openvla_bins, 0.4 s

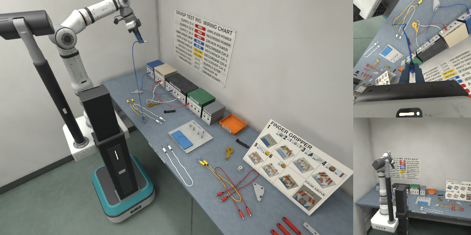R -222 -476 1193, 34 70 63, 3 -68 73, 13. Base. Camera 1015, 1 -73 -68

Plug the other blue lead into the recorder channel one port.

128 90 94 128 113 115 1 128 128 128
